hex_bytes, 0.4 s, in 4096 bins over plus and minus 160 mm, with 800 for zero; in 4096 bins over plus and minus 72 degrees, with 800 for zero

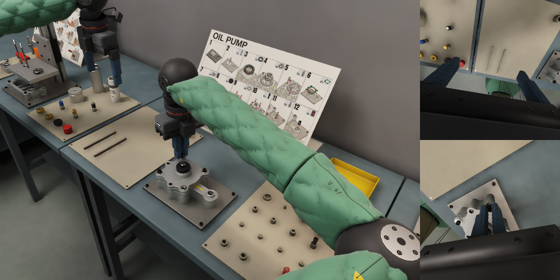R -60 532 639, 0 100 0, 82 0 58, 9. L -282 405 818, -1 100 0, 77 0 -64, 110. Base. Camera 1388, 2 61 79, 100 -3 0

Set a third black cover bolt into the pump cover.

8038027F58047FF977F0A800800800800800800006800800800
